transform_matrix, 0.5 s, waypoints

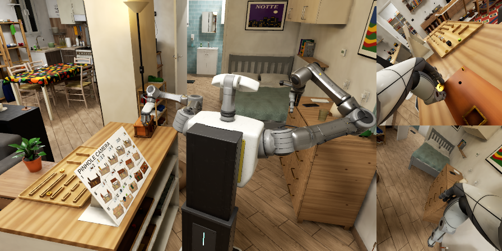R 546 -238 327, 0 0 -100, 100 0 0, 104, tips 9 -10 133, 25 112 135, 7 113 135, -11 113 131. L 354 672 117, 0 0 -100, 98 17 0, 19, tips 16 -33 134, 26 -68 136, 6 -68 136, -11 -44 71. Base. Camera -877 -261 808, 81 40 -42, 44 -90 0
right matrix: 0.000 1.000 -0.002 0.546 1.000 0.000 -0.001 -0.238 -0.001 -0.002 -1.000 0.327; gripper: 0.104; thumb: 0.009 -0.010 0.133; index: 0.025 0.112 0.135; middle: 0.007 0.113 0.135; ring: -0.011 0.113 0.131
left matrix: -0.173 0.985 0.003 0.354 0.985 0.173 0.003 0.672 0.002 0.003 -1.000 0.117; gripper: 0.019; thumb: 0.016 -0.033 0.134; index: 0.026 -0.068 0.136; middle: 0.006 -0.068 0.136; ring: -0.011 -0.044 0.071
base: 0.000 0.000 0.000

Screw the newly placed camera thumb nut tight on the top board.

right matrix: 0.000 1.000 -0.003 0.546 1.000 0.000 -0.001 -0.238 -0.001 -0.003 -1.000 0.327
left matrix: 0.350 0.937 0.006 0.355 0.937 -0.350 0.003 0.671 0.005 0.004 -1.000 0.117; gripper: 0.002; thumb: 0.017 -0.045 0.131; index: 0.025 -0.060 0.134; middle: 0.006 -0.062 0.133; ring: -0.011 -0.044 0.068
